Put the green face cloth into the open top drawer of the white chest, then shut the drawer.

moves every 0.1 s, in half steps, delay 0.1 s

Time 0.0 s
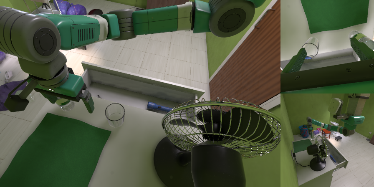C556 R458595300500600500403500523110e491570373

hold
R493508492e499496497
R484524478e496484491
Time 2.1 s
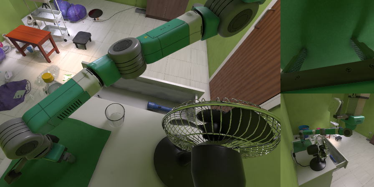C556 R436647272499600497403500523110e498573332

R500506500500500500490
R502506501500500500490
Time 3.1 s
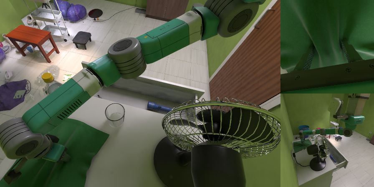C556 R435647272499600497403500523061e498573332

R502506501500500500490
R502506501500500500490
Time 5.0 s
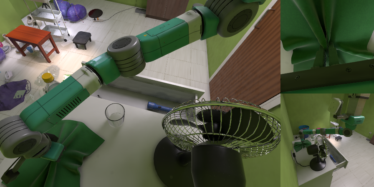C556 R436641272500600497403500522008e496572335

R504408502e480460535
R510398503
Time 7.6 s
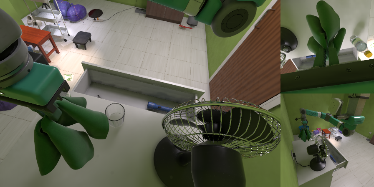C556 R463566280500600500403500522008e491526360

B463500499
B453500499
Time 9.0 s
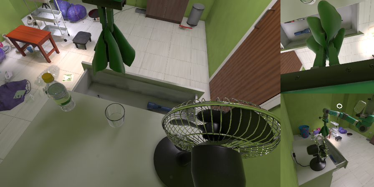C556 R481566358500600500403500523008e509526437

hold
hold
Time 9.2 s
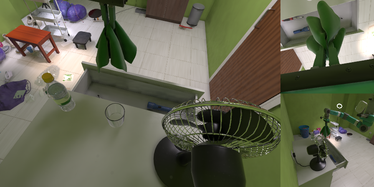C556 R482566360500600500403500523008e510526439

hold
hold
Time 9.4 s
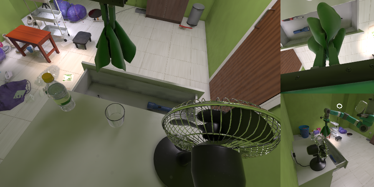C556 R482566359500600500403500523008e509526439

hold
hold
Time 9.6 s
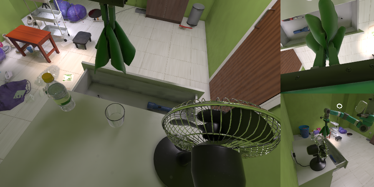C556 R482566359500600500403500523008e509526439

hold
R512518499
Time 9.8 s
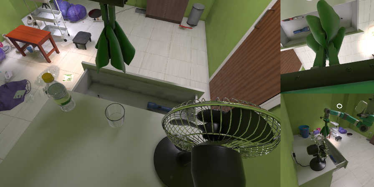C556 R482566359500600500403500523008e509526439

R525538499
R536560500
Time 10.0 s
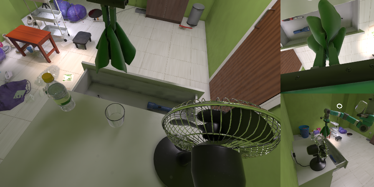C556 R484569359500600500403500523008e509528440

R541574498e493532519
R543586499
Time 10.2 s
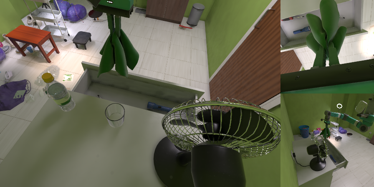C556 R488577359500600500403500523008e508532442

R540590500
R533596501
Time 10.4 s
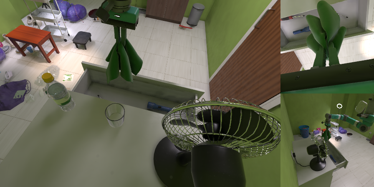C556 R492586359500600500403500523008e507536444

R528602498e496550509
R521606499e497548505
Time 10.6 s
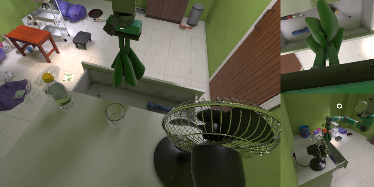C556 R495596359500600500403500523008e507542444

R513608500e496550503
R506608501e500556500
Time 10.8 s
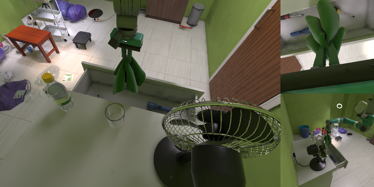C556 R497607359500600501403500523008e507547445

R503608499e502556496
R500608500e504558493
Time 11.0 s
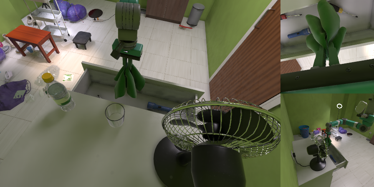C556 R497619359500600501403500523008e507553444

R500610500e505556494
R502610501
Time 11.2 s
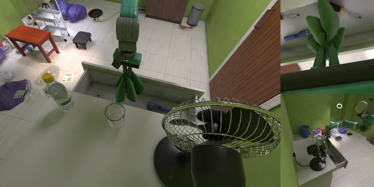C556 R497630359501600501403500523008e507559444

R505604498
R511592496
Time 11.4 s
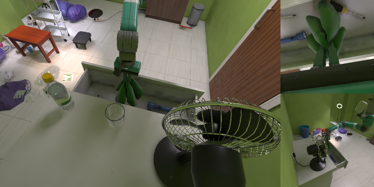C556 R497641359501600501403500523008e508565443

R513580496e510538489
R518570496
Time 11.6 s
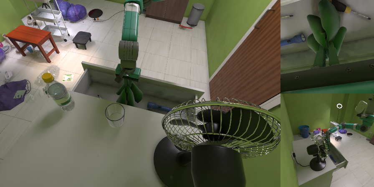C556 R499649358500600500403500523008e509569441

R523564494
R528562494
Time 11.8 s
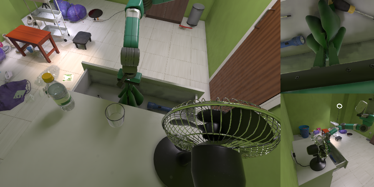C556 R501656358500600500403500523008e511572440

R530560495
R530558493
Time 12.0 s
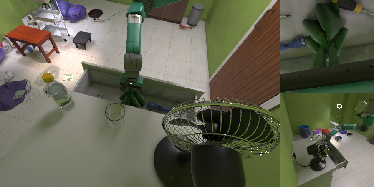C556 R504662357500600500403500523008e512576439

R533560492e512528486
R533560492
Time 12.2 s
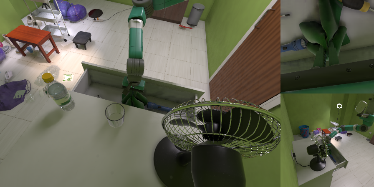C556 R508669356500600500403500523008e513580437

R529560492
R531560491
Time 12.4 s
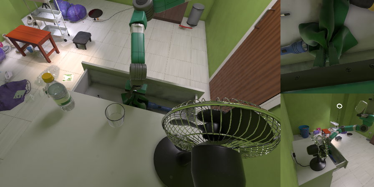C556 R510675356500600500403500523008e515583435

R530558493
R525548495
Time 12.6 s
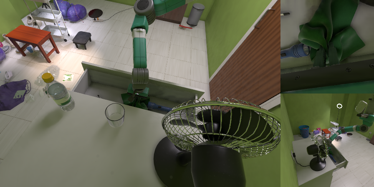C556 R514681355500600500403500523008e517586434

R520536496
R511520496
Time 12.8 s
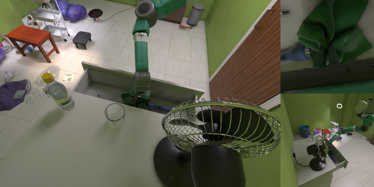C556 R516685354500600500403500523008e518589432

hold
hold
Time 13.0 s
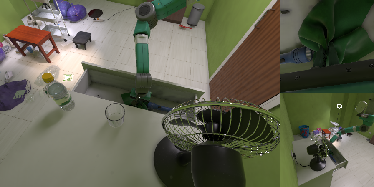C556 R516686354500600500403500523008e519590432

hold
hold
R500500500500500500537
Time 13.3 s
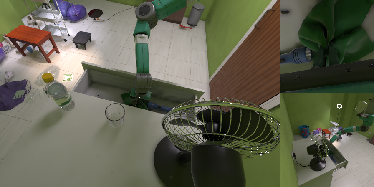C556 R516686354500600500403500523008e518589432

hold
hold
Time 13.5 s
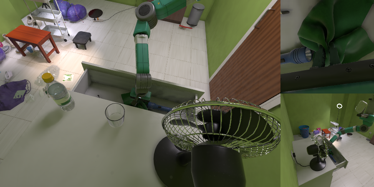C556 R516686354500600500403500523033e518589432

hold
hold
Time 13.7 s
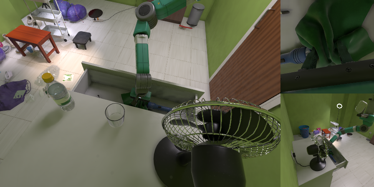C556 R516686354500600500403500523045e518589432

hold
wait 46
R499478502497500501500e489484508
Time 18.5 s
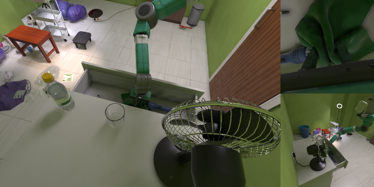C556 R516686354500600500403500523045e518589432

R499452502495500502500
R498422504492500503500
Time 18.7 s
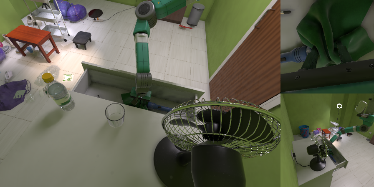C556 R516681354499600498403500523045e517587434

R501404503490500502500
R502392505490500502500e476448544
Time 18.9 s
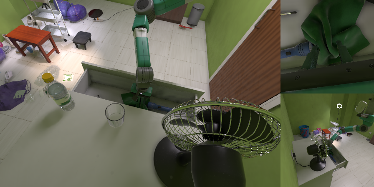C556 R516672355498600495403500523045e514583439

R502388510490500502500e477444546
R504390524487500503500e481446560
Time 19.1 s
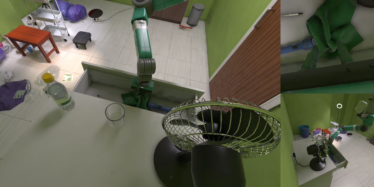C556 R516660356497600491403499523045e512577443

R504400540485500504500
R507422562478500504500
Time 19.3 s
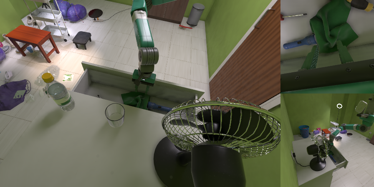C556 R517650359496599486403499523045e510572452

R508444578468500506500
R509468594465500507500
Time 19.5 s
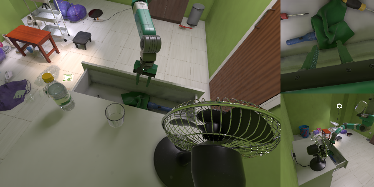C556 R517643367493597475403499523045e512571466

R511484602463500506500e572508673
R511496604463500506500
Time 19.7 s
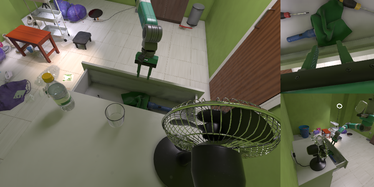C556 R518641377491593463403500523045e519572484

R511506602464498509500
R511522590464500509500
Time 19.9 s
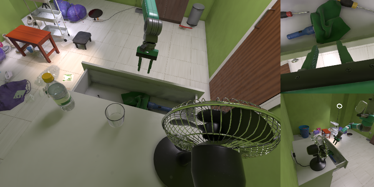C556 R519642388488587452403500523045e530573500

R510540574465500507500
R506564555468500506500
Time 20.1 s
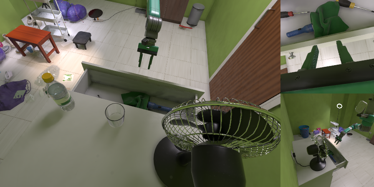C556 R520646396486580442403500523045e543575512

R503584535472500506500
R501598516477500506500
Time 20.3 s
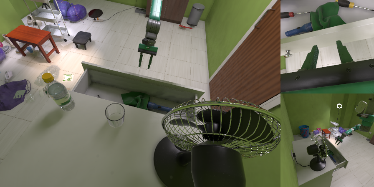C556 R521654399484573434403500523045e551579516

R500598504479500505500
R497584487482500504500
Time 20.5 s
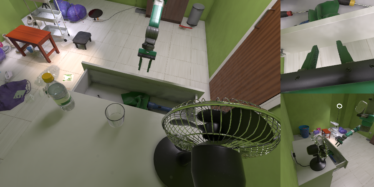C556 R521664400483568428403500523045e553584515

R493568474485500504500
R491542460
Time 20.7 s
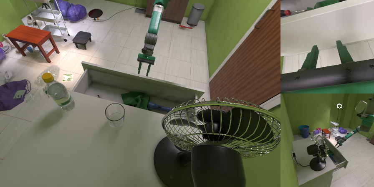C556 R520671397482563425403500523045e553589512

R488522453497500501500
R488506456
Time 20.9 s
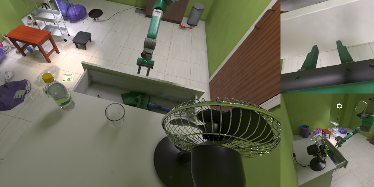C556 R519674393482562424403500523045e552593509

R489502459
R491500460
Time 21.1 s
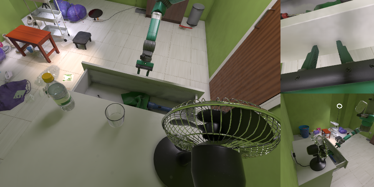C556 R518674389482562424403500523045e552596506

R488500452
R486498439
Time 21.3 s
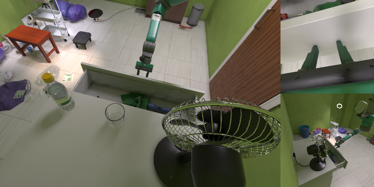C556 R517674385482563424403500523045e551599503

R484498429
R483498422
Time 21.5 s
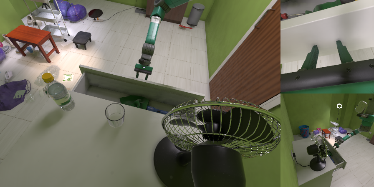C556 R515674379482563424403500523045e549602498

R481498417
R481498417
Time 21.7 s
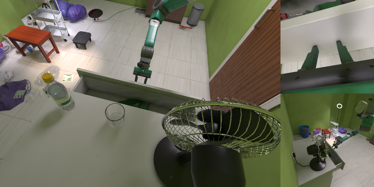C556 R514674371482563424403500523046e547606492

R481498417
R480498416e487534428
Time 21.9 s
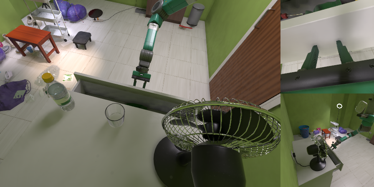C556 R512674363482563424403500523046e545609485

R480498416e488532427
R481498417e486524426
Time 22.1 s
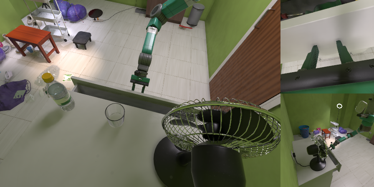C556 R510674354482563424403500523046e543612478

R480498419e481516426
R481500421e482512428
